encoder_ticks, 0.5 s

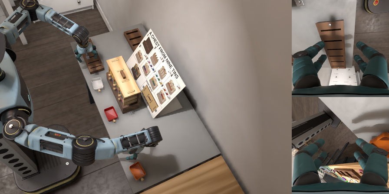R joints 101 46 -129 55 129 -103 52, 452 -386 113, -54 22 -81, 48 -72 -51, 70, tips 19 -43 131, 19 43 131, -19 43 131, -19 -43 131. L joints 88 53 -93 109 79 -89 51, 472 229 111, 8 13 -99, -99 10 -7, 71, tips 19 44 131, 19 -43 131, -19 -43 131, -19 43 131. Torso joints 652. Base. Camera 282 -779 1352, 27 43 -86, 91 -41 8
3203,2568,579,2669,3519,874,2638,70,19,-43,131,19,43,131,-19,43,131,-19,-43,131,3054,2647,986,3284,2952,1030,2629,71,19,44,131,19,-43,131,-19,-43,131,-19,43,131,652,0,0,2048

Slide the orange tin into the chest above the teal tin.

3194,2644,631,2667,3496,920,2900,70,19,-43,131,19,43,131,-19,44,131,-19,-43,131,3052,2646,985,3283,2950,1032,2629,71,19,44,131,19,-43,131,-19,-44,131,-19,43,131,653,0,0,2048
